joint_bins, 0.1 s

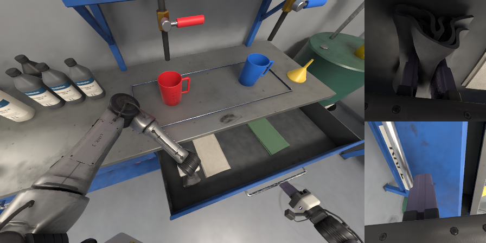R joints -10 82 -33 107 20 12 -50, 410 -418 801, 70 54 -47, 37 29 88, 0. L joints 78 17 -121 116 63 -66 145, 330 30 752, 0 0 -100, 61 -80 0, 19. Torso joints 305. Base. Head 20 59. Camera 223 23 1438, 48 17 -86, 33 -94 0

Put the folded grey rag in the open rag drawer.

128 128 128 128 128 128 128 0 127 129 127 129 125 128 129 30 128 128 128 128 128 128
